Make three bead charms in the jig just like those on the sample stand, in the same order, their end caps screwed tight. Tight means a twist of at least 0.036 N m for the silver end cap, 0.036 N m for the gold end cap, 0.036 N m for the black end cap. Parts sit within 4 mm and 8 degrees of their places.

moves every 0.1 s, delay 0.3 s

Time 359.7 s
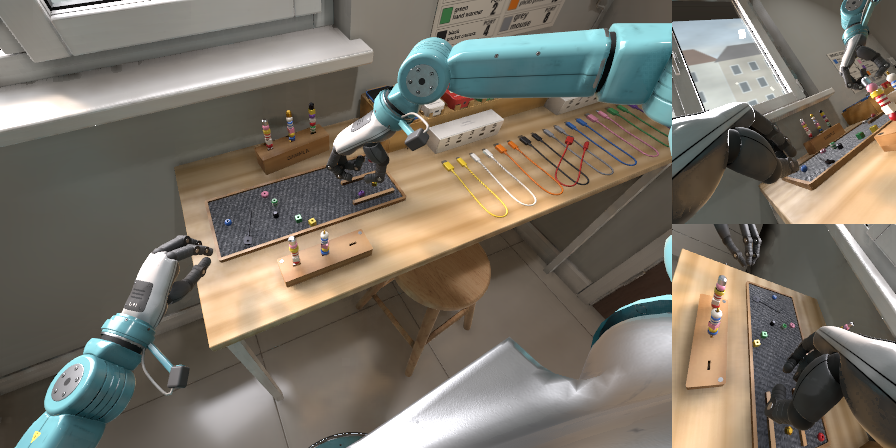C553 R512606355512599491405514528010t517529607i518565608m506543574e592537325 L445616320532559575500579438002t515462624i521445625m504444625e414602201

R514511525504497505500
R510509518502498503500
R506506512502499502500
R503503506
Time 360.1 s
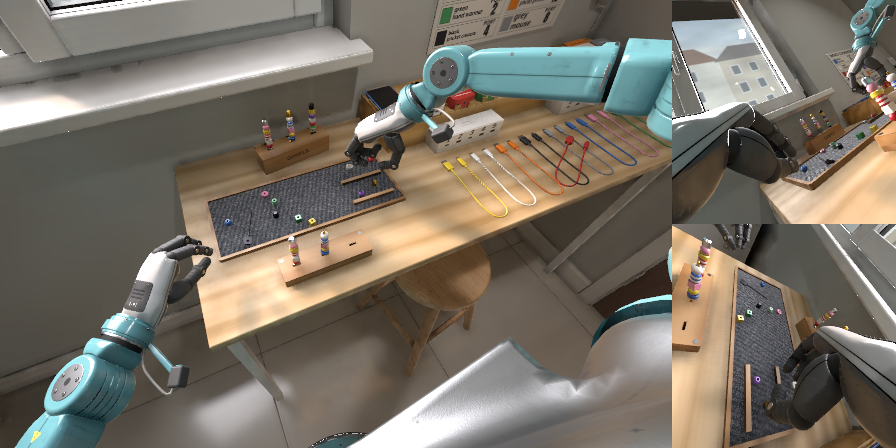C553 R520610368504600497403504524010t517529607i518565608m506543574e595541323 L445616320531559575500579438002t515462624i521445625m504444625e414602201

hold
hold
hold
Rt500499501i499502502
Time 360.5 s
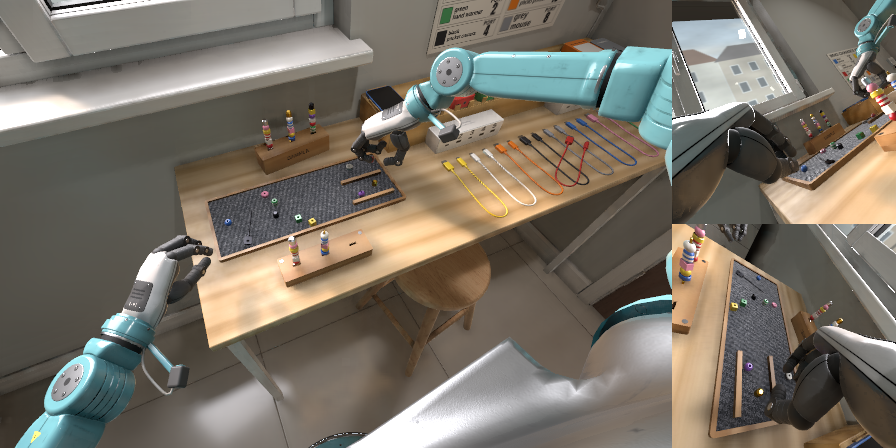C553 R523612374500600500402500522010t517529607i518565608m506543574e595543323 L445616320531559575500579438002t515462624i521445625m504444625e414602200

Rt501493509i498509511
Rt501481516i497524517
Rt501468515i499532513
Rt500468507i500526504
Rt499479501
Rt497491499i500507498
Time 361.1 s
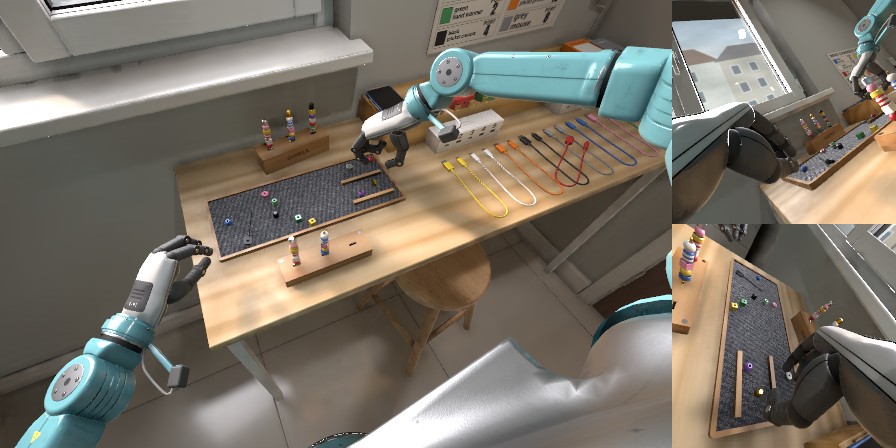C553 R523612374500600500402500522024t518521616i515577620m506543574e595543323 L445616320531559575500579438002t515462624i521445625m504444625e414602200

Rt497496499i500504499
hold
hold
hold
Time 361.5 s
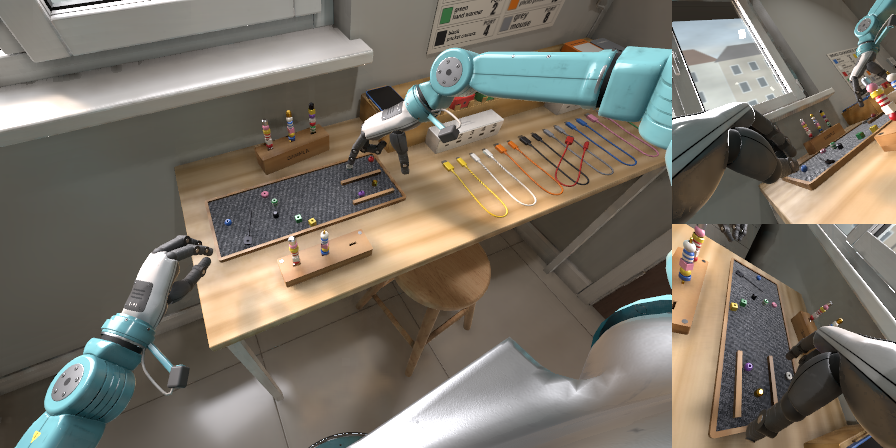C553 R523612374500600500402500522068t518490624i515602624m506543574e595543323 L445616320532559575500579438002t515462624i521445625m504444625e414602200

hold
Rt500505501i500489502
R500501500t500511501i500483502
Rt500512501i500484501
R499501500t500513500i500488500
Rt499512500i500489500
Rt500512500i500488500
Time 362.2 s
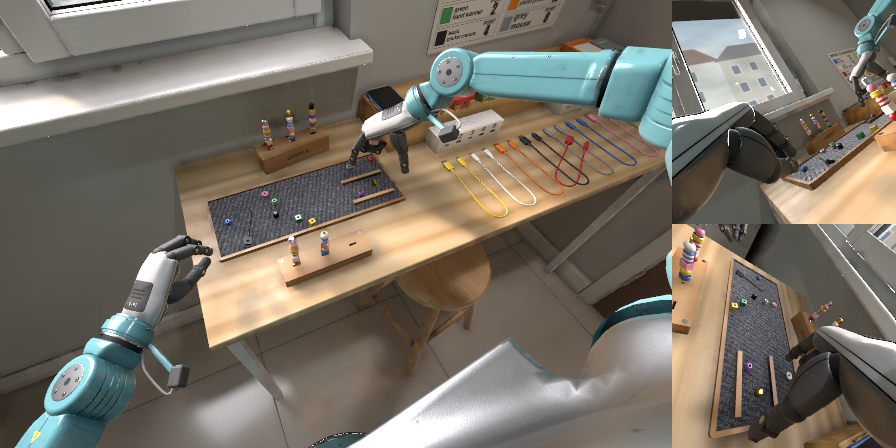C553 R523612374500600500402500522065t515491624i515599625m506543574e595543323 L445616321532559575500579438002t515462624i521445625m504444625e414602201

Rt500512500i500488500
Rt500511500i500488500
Rt500510500i500488500
Rt500509500i500494500
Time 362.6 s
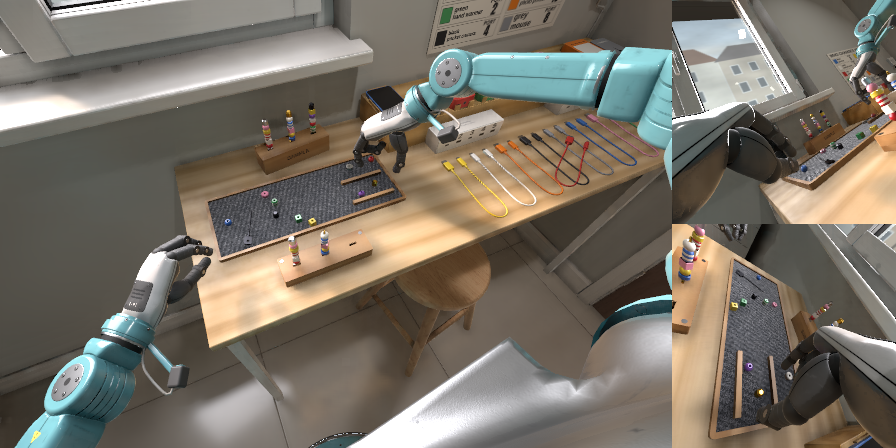C553 R522613374500600500403500522038t515509624i515579626m506543574e594543323 L445616320531559575500579438002t515462624i521445625m504444625e414602201

Rt500510500i500495500
Rt500501499i500496499
Rt500504499i501492498m500500498
Rt500503500i500499500m500500501
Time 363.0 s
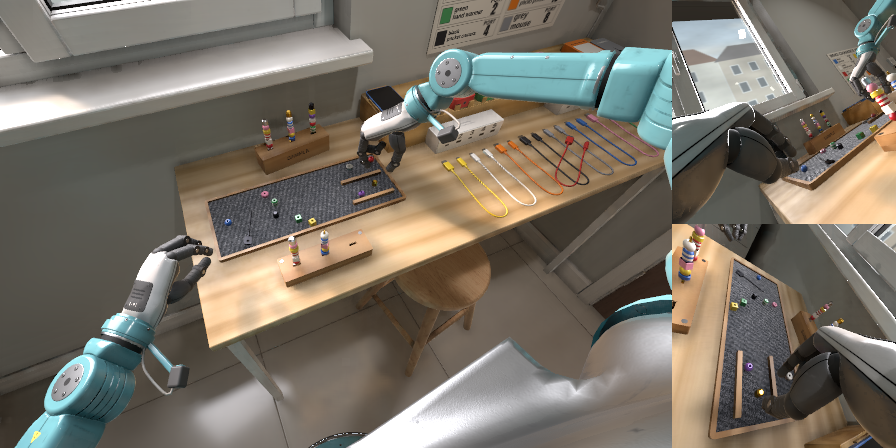C553 R522613374500600500402500522018t515522625i515566626m506543574e594543323 L445616320531559575500579438002t515462624i521445625m504444625e414602200

Ri500502501m500500501
Rt500503501
Rt500502500
hold
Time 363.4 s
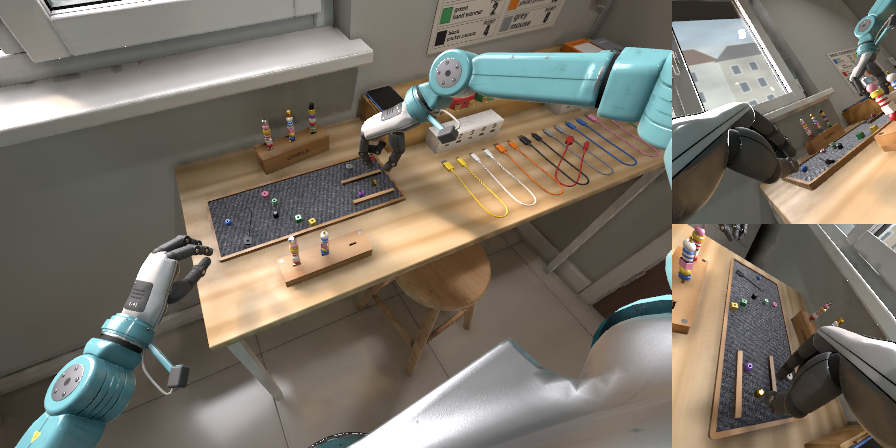C553 R522613374500600500402500522010t515527624i516560625m507543573e594543323 L445616320531559575500579438002t515462624i521445625m504444625e414602200

R500501500
hold
R500502501
R501503501e498498502
R501505500
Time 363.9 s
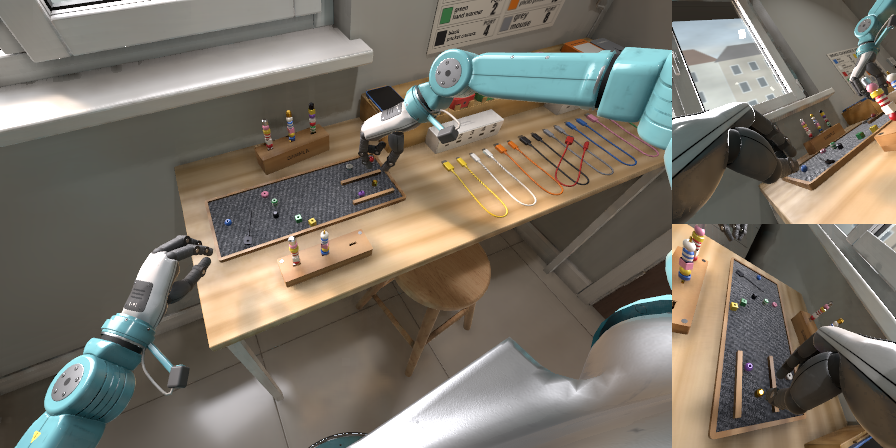C553 R522613374500600500402500522008t515530624i516563626m507543574e594543323 L445616320531559575500579438002t515462624i521445625m504444625e414602201

R500506500
R500508499
R500509500
R500509500
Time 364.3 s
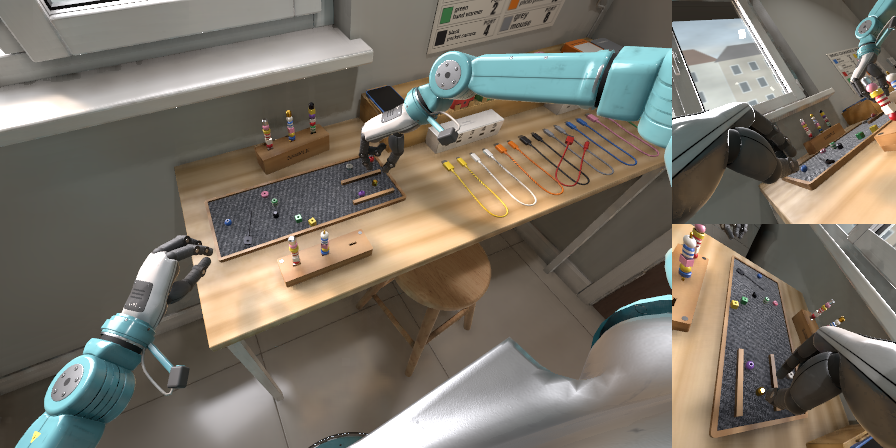C553 R523614375500600500403500522008t515530624i516563626m507543574e594543324 L445616320531559575500579438002t515462624i521445625m504444625e414602200

R500510500
R500510500
R500509500
R501507500
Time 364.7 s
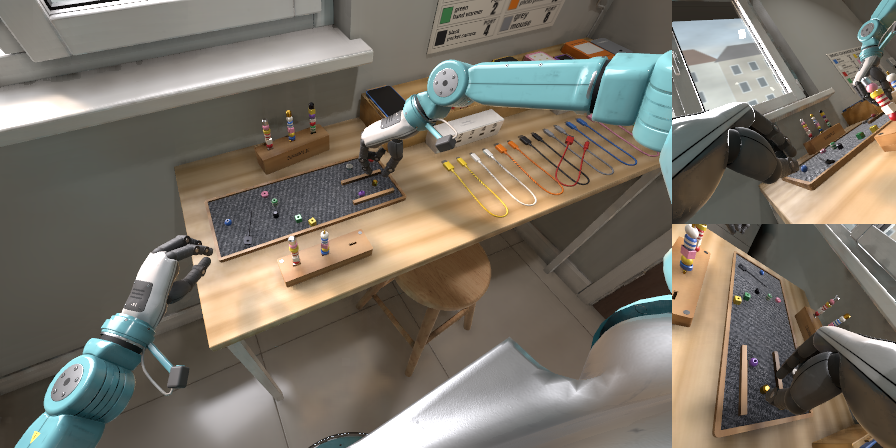C553 R523617374500600500403500522008t515530624i516563626m507543574e593544324 L446615320531559575500579438002t515462624i521445625m504444625e414602200

R501506500
hold
hold
hold
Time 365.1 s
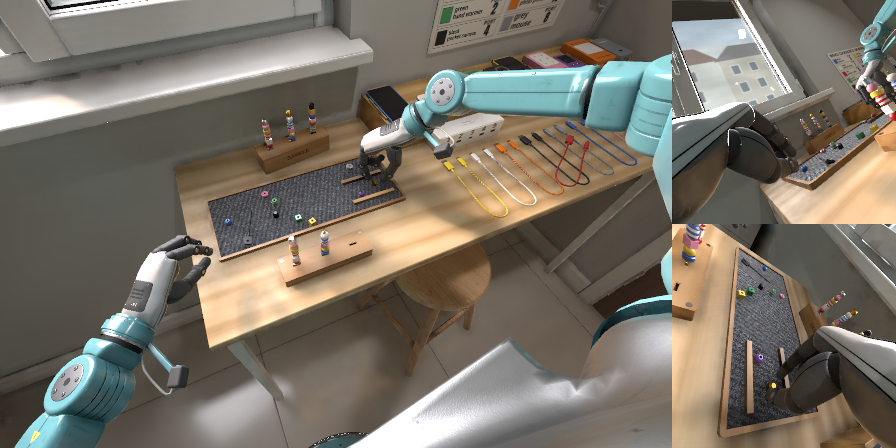C553 R523621374500600500402500522008t515530624i516563626m507543574e593546324 L446615320531559575500579438002t515462624i521445625m504444625e414602200

R500502501
R499503502
R499504501
R499503500
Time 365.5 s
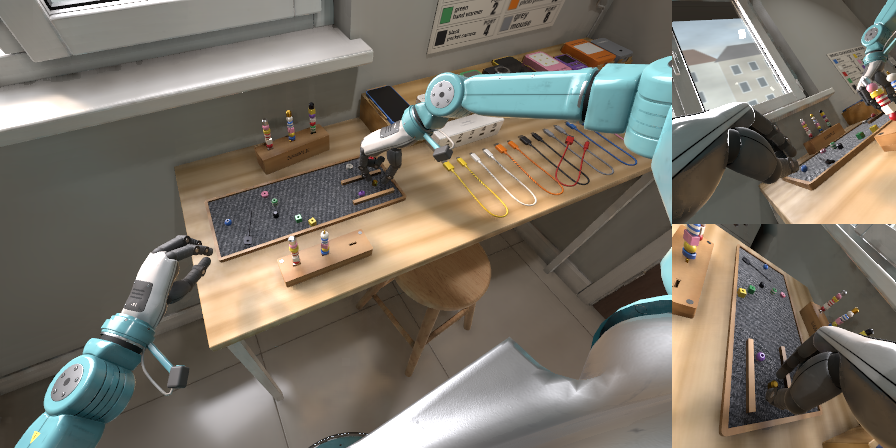C553 R523622374500600500403500522008t515530624i516563626m507543574e592546324 L446615320531559575500579438002t515462624i521445625m504444625e414602200

hold
hold
hold
R499501501
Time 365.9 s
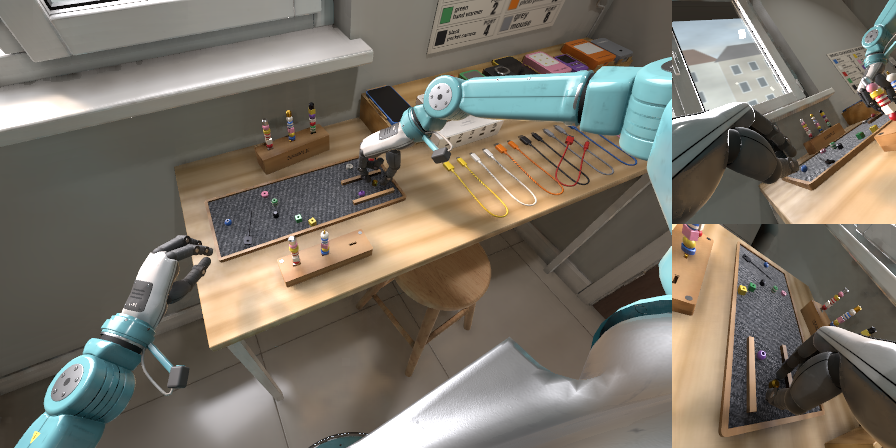C553 R523623375500600500402500522008t515530624i516563626m507543574e592547324 L446616320532559575500579438002t515462624i521445625m504444625e414602200

R499503501
hold
R500503500
hold
Rt499504500i500494500
hold
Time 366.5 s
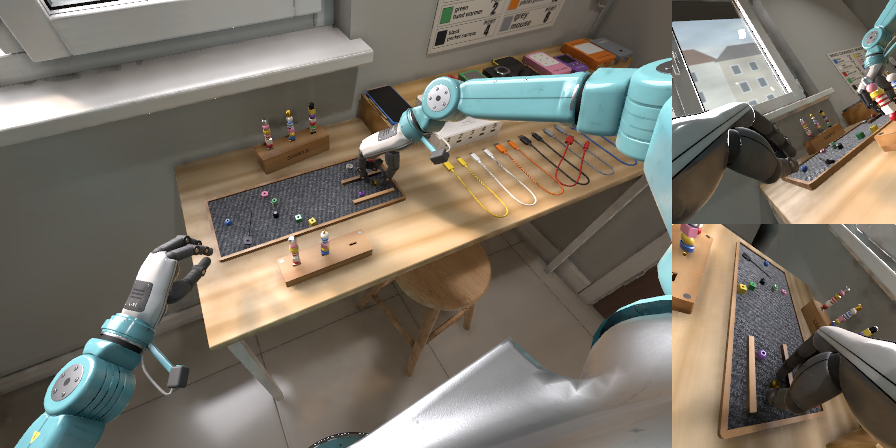C553 R522624375500600500403500522008t515530624i516563626m507543574e591548325 L446616320532559575500579438002t515462624i521445625m504444625e414602200

Rt500504500i501494500
Rt500504500i501493499
Rt501500500
Rt501503499i501494498m500500499
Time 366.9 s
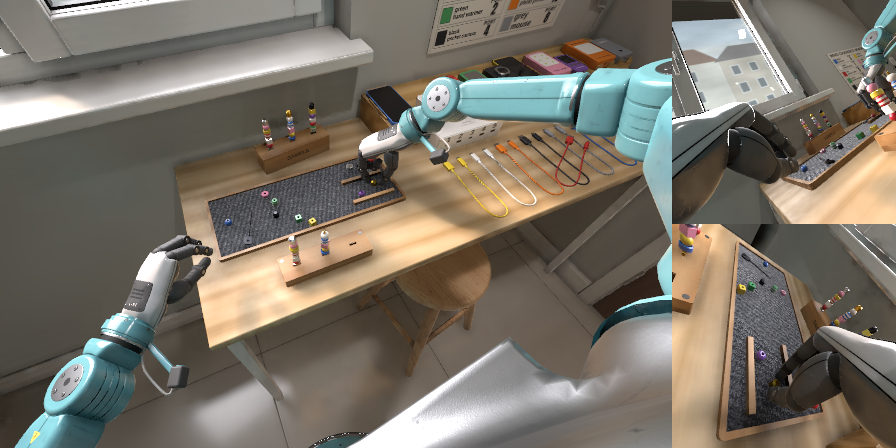C553 R522624375500600500403500522004t515533624i515560626m507543574e591548325 L446616320531559575500579438002t515462624i521445625m504444625e414602201

Rt501507498i501492497m500500497
Ri501494498
Rt500508498i501493498m500500497
Rm500500497
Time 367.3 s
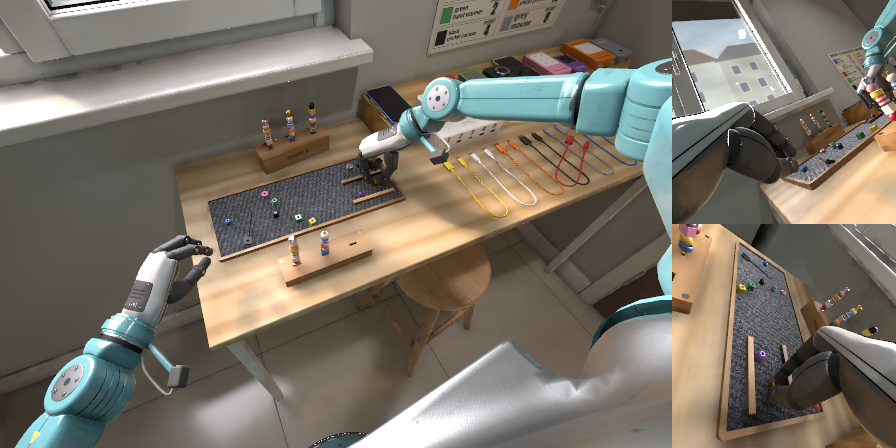C553 R522624375500600500403500522002t515533625i516556626m507543574e591548325 L446616320532559575500579438002t515462624i521445625m504444625e414602201

Rm500500497
Rt501507498m500500497
hold
Rm500500497
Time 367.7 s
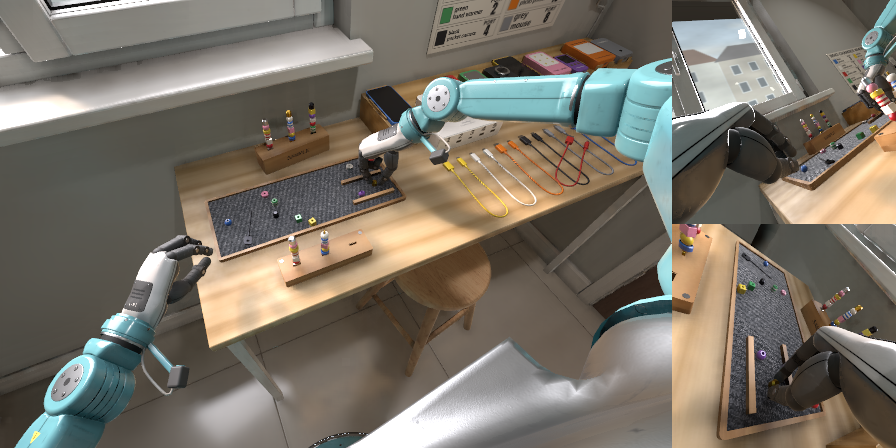C553 R522624375500600500403500522001t515534624i516556626m507544570e591548325 L446615320532559575500579438002t515462624i521445625m504444625e414602201

R501499499
R501496499
R500493500t501506498i501494498m500501498
R500492500t501504499i501496499m500501500
R500491500m500500501
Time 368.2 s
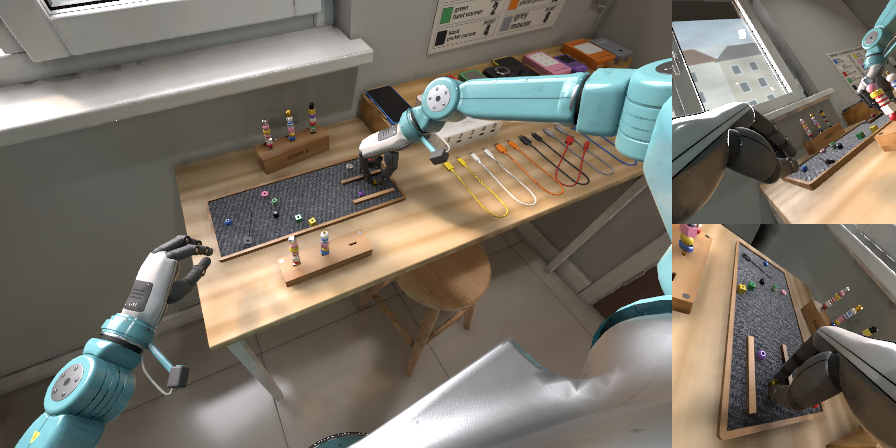C553 R522624375500600500403500522001t515534624i516556626m507544566e591548325 L446616320532559575500579438002t515462624i521445625m504444625e414602201

R499492500t501505499m500499502
R499495500m500499502
hold
hold
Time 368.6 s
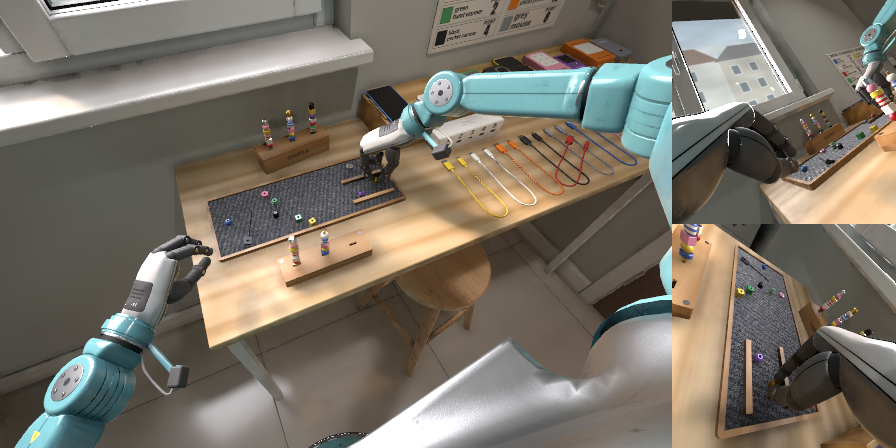C553 R522621375500600500403500522002t515534624i516557626m507545566e592546324 L446615320532559575500579438002t515462624i521445625m504444625e414602200

R498495498
R496490495
R494484490
R492480485499501500500e507487498
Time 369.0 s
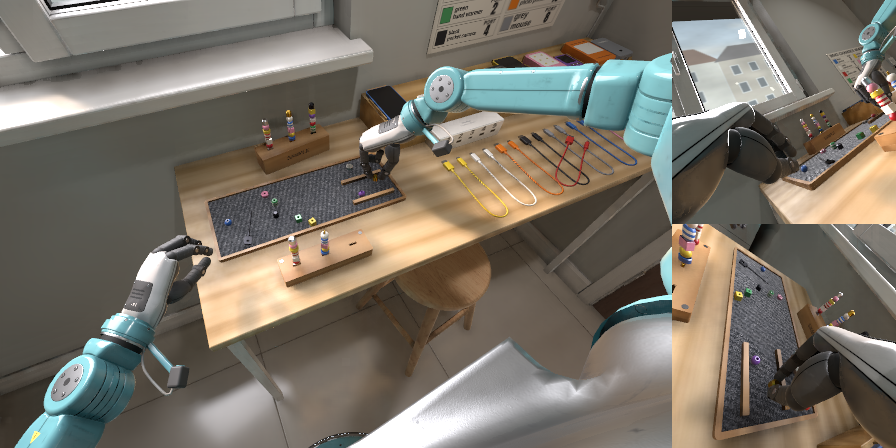C553 R522620375500600500402500522001t515534624i516557626m507544567e592546324 L445615320531559575500579438002t515462624i521445625m504444625e414602200

R490476481
R490476478500501500500
R488477476500502500500
R486479474t501506498i500494498
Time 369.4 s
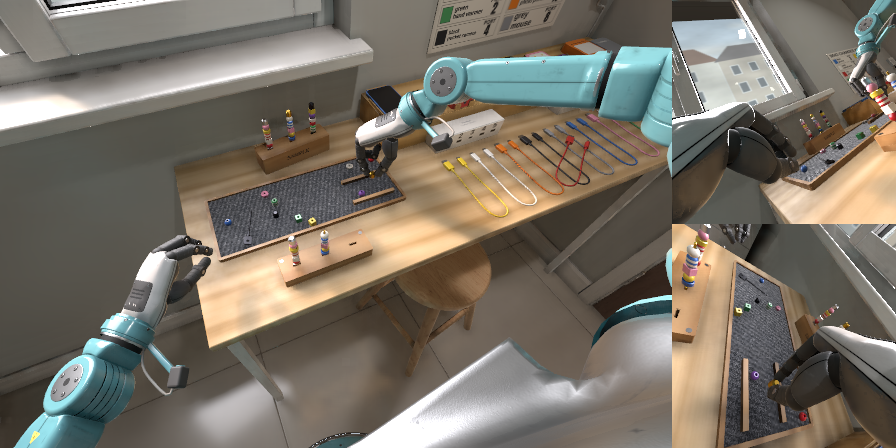C553 R520613371500600500403500523001t515534624i516557626m507544568e594542324 L446615320532559575500579438002t515462624i521445625m504444625e413602200

R485484473499502500500i501493498m500500499
R485488472t502507498m500501499
R484490471500502500500i501492497m500501498
R483490471500502500500
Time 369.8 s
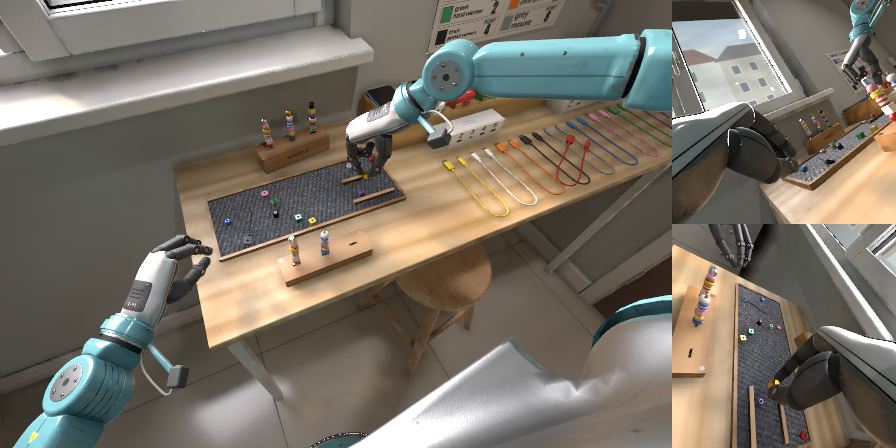C553 R514603360500600500403500525001t515534624i516557626m507544568e598538322 L446615320532559575500579438002t515462624i521445625m504444625e413601200

R483491470499502501500t501507498m500500498
R483494470499502501500i501493498e495495503
R484496469
R483497469500501500500
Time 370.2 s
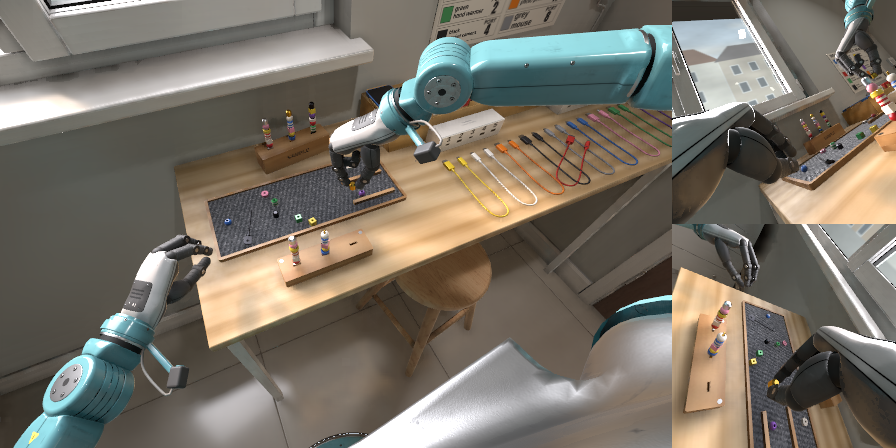C553 R507598348500600500404500528001t516534624i516556626m507545566e598536321 L446615320532559575500579438002t515462624i521445625m504444625e413601200

R484500472500502500500
R486501476
R490501482
R494501488t500506499i501494498
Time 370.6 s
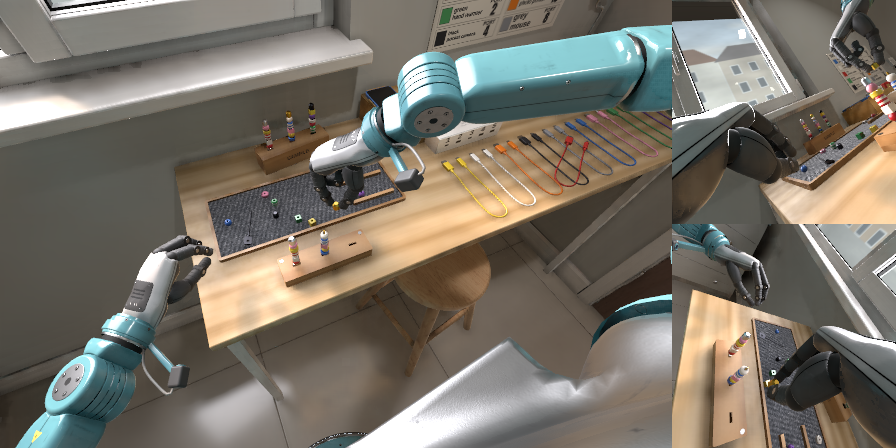C553 R500598335500600500405500530001t516534624i516556626m507544565e595536323 L445616321531559575500579438002t515462624i521445625m504444625e414602201

R497503494t500504499i501496499m500500501
R498505497t500505499m500500502
R499506499m500500503
R500505500
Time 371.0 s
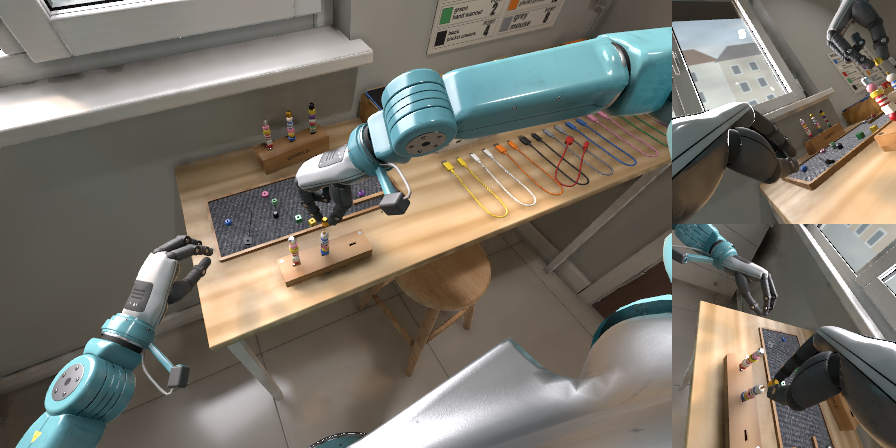C553 R497598329500600500405500531001t516534624i516556626m507544565e592537325 L445616321532559575500579438002t515462624i521445625m504444625e414602201

R500503501500501500500
R500502500
hold
hold
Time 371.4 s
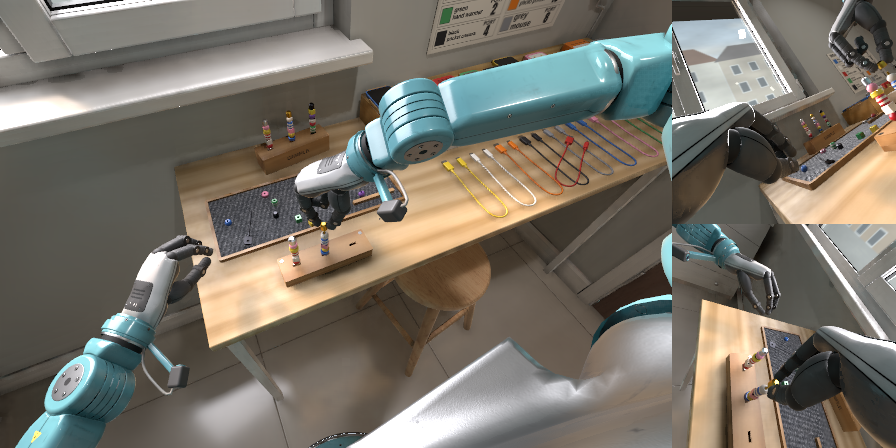C553 R496600328500600500405500531001t515534624i516557626m507544567e591538326 L445616321531559575500579438002t515462624i521445625m504444625e414602201

hold
R501501500
R501503500
R501504500
R500504500
R500504500
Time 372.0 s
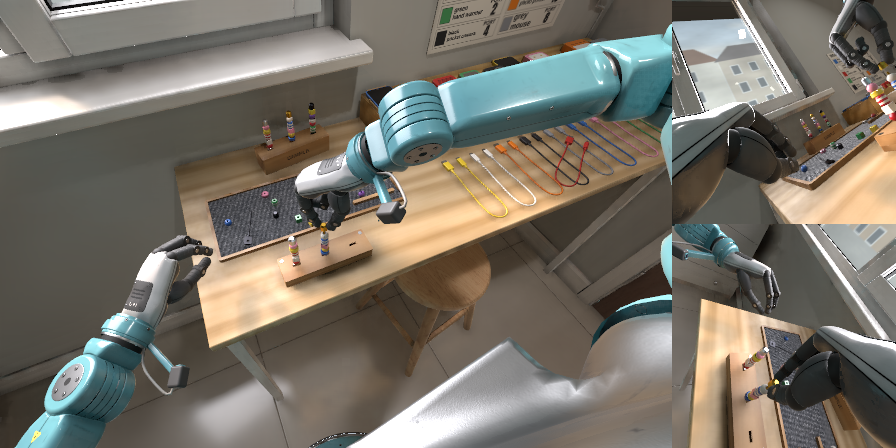C553 R496600328500600500405500532001t515534624i516557626m507544568e591538326 L445616321531559575500579438002t515462624i521445625m504444625e414602201

R500503500
R500502500
R500502500
R500502500
